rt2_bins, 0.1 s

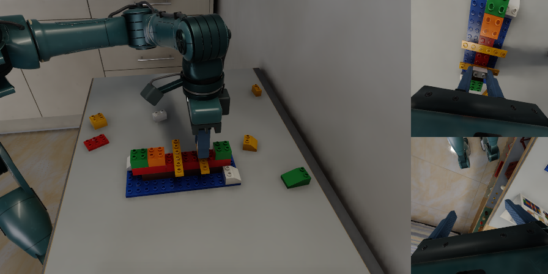R 351 -34 285, 0 0 -100, 0 100 0, 110. L 391 461 84, 0 0 -100, -83 56 0, 30. Base. Camera 691 183 463, -54 52 -66, 68 73 2

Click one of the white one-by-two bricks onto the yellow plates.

0 128 128 128 128 128 128 0 128 127 127 128 128 128 205 128 128 128
